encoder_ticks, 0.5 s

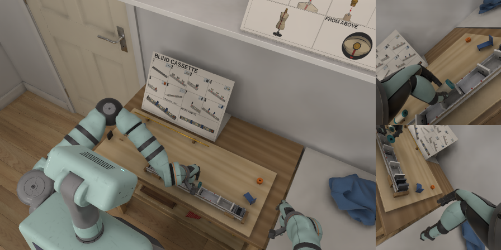R joints 23 118 -34 113 131 -31 -13, 441 -428 142, 0 -1 -100, 91 42 0, 74, tips 13 -4 104, 17 81 107, 3 83 105. L joints 116 23 -100 108 81 -81 148, 443 -95 100, 0 -14 -99, -100 0 0, 9, tips 13 -25 104, 13 -54 104, 5 -38 52. Torso joints 204. Base. Camera -39 -340 1128, 54 31 -78, 50 -87 0
2311,3387,1663,3336,3543,1694,1896,74,13,-4,104,17,81,107,3,83,105,3366,2307,905,3275,2973,1122,3730,9,13,-25,104,13,-54,104,5,-38,52,204,0,0,2048

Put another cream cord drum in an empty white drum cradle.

2311,3387,1663,3336,3542,1694,1897,74,13,-5,104,18,84,105,3,83,105,3342,2298,887,3282,2933,1118,3766,0,14,-38,100,15,-42,100,5,-38,52,204,0,0,2048
